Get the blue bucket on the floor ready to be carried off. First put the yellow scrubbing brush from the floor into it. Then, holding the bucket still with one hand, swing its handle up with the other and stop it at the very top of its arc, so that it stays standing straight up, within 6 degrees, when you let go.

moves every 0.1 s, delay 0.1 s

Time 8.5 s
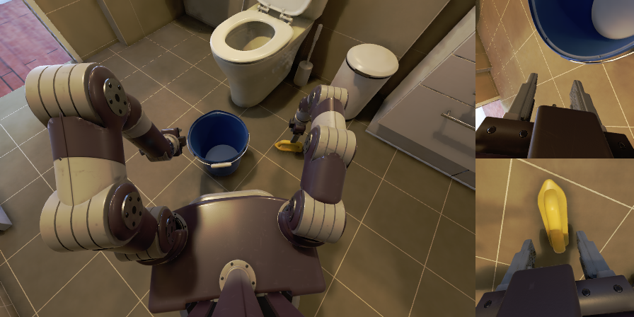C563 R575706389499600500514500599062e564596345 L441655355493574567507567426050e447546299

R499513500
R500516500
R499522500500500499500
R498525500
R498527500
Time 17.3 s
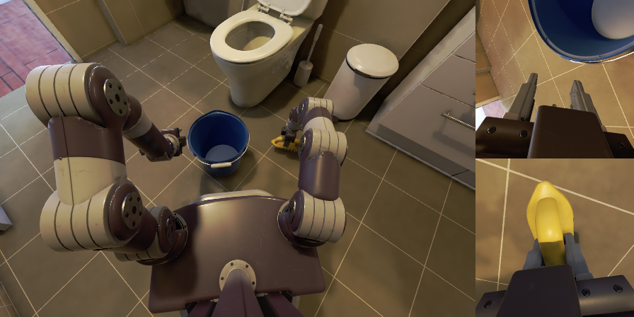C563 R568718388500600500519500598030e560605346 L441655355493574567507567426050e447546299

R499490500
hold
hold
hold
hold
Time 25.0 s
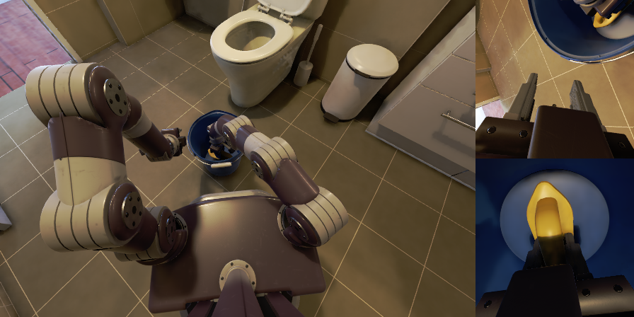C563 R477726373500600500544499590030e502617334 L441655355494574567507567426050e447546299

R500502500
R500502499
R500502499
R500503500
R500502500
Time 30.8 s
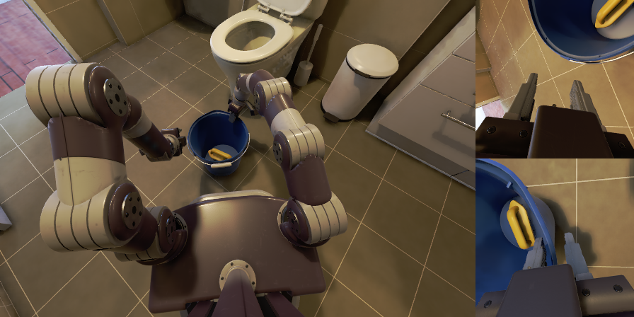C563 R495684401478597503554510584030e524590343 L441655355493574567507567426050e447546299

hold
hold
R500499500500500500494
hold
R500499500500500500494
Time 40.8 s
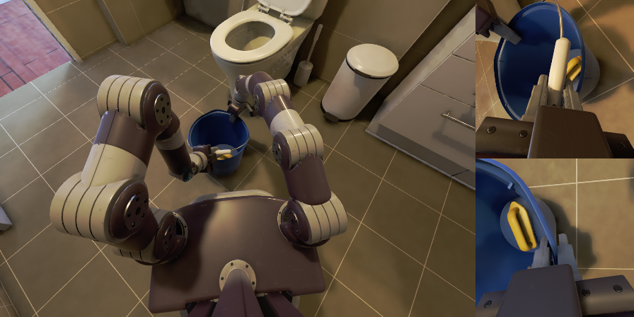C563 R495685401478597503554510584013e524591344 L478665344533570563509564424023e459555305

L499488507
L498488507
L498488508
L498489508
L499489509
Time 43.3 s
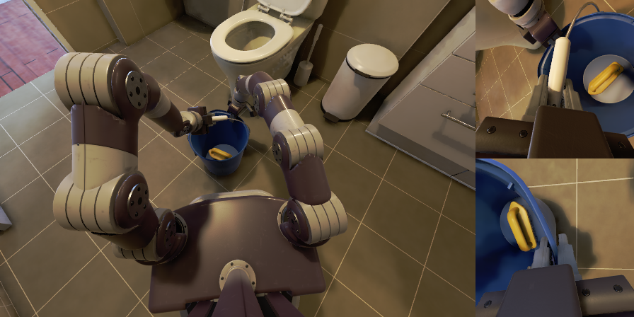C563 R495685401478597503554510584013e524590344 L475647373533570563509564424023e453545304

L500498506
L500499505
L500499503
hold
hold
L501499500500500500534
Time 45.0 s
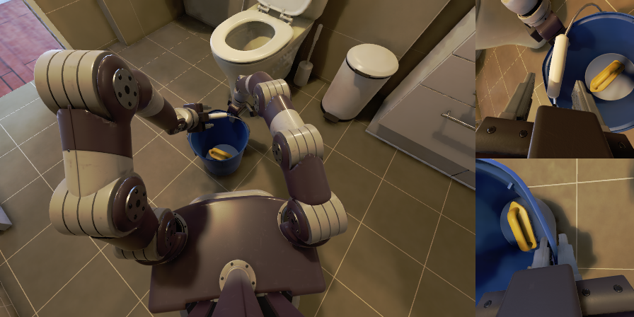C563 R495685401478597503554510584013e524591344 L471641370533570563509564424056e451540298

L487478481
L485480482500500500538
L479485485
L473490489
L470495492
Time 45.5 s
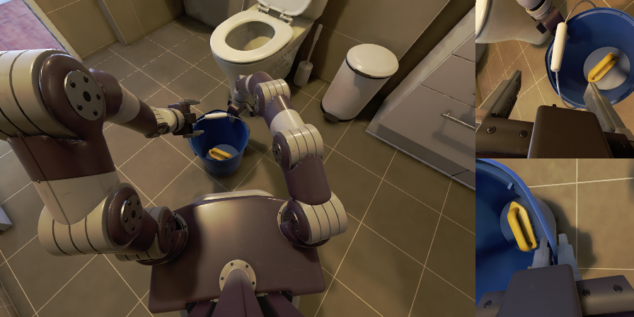C563 R495685401478597503554510584013e524591344 L461632361533570564509565424094e447534287

L469497494
L473499496
L478499497
L484499498
L488499498
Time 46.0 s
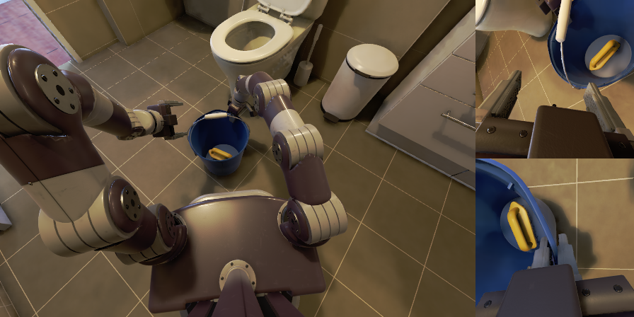C563 R495685401478597503554510584013e524591344 L449631359533570563509565424094e442533286

hold
L498499499
L500499500
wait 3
R500499500500500500532
hold
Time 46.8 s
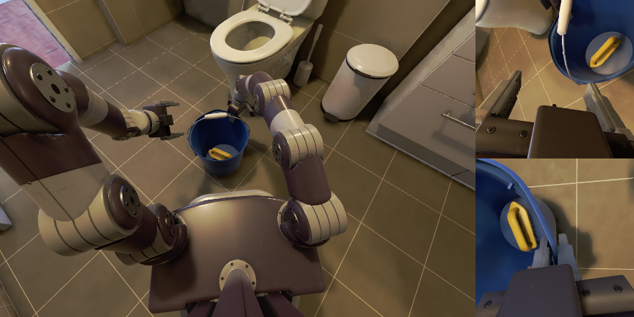C563 R495685401478597503554510584013e524591344 L447631359533570563509564424094e441533286

hold
hold
R501497500
R501492500
R501485500
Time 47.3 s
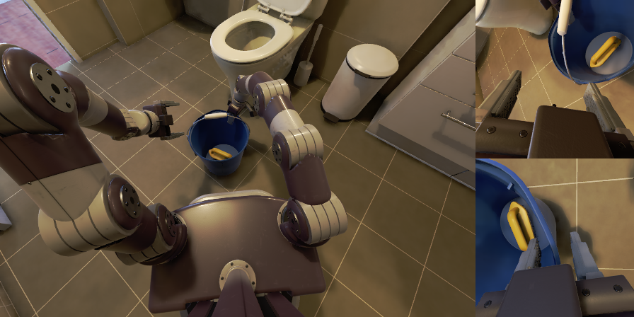C563 R495684401478597503554510584045e524590343 L447631359533570563509564424094e441533286

R501480500
R502474501
R503469501
R507467501
R513471502
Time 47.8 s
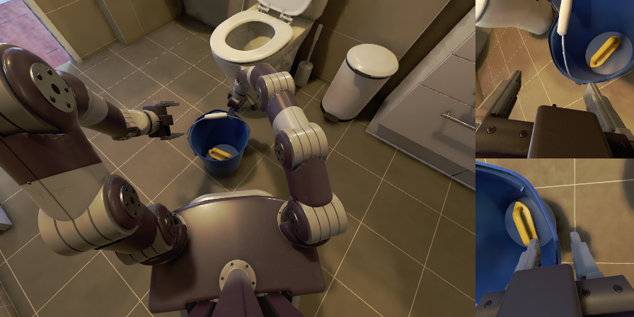C563 R496672401478597503554509584045e525580341 L447631359533570563509564424094e441533286

R521477502
R529484502
R534490502
R536494501
R536495501500500500540
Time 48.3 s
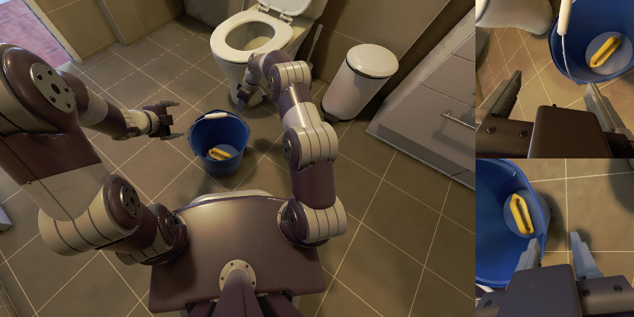C563 R509663403477597503553510584045e534574341 L447631359533570563509564424094e441533287

R536495501500500500540
R535495502500500500532
R534495502
R532496502500500499500
R528498501
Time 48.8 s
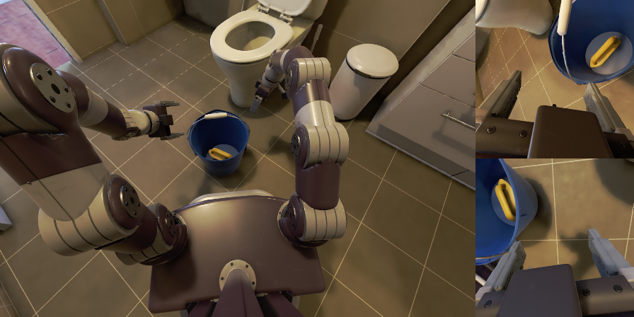C563 R528661404477597503553510584094e544572341 L447631359533570563509565424094e441533286

R522499500e511497503 Le500500500
R516498499e508496502
R510498499e505498501
Re503500502
R501499500
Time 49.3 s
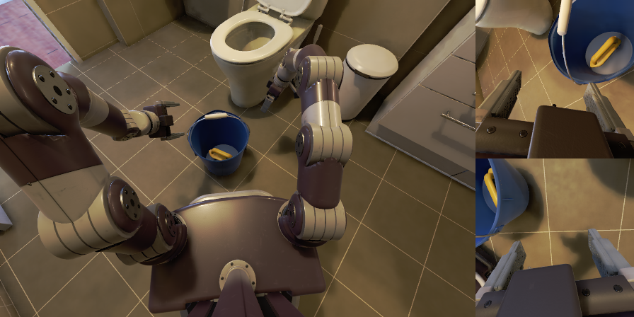C563 R537661404478597503553510584094e548572341 L447632359533570563509565424094e441533286

hold
hold
hold
hold
hold
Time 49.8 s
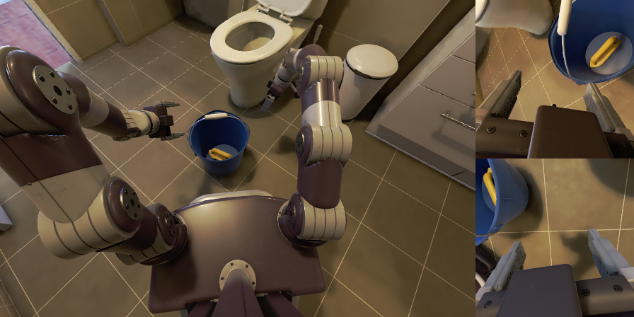C563 R537661404478597503554509584094e548572341 L447632359533570563509564424094e441534286

hold
hold
hold
hold
hold
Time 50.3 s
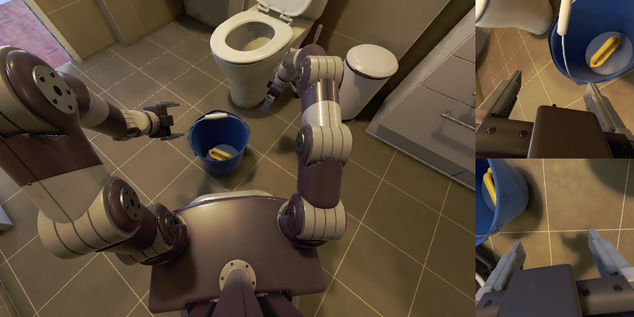C563 R537661404478597503554509584094e548572341 L447632359533570563509564424094e441534286

done
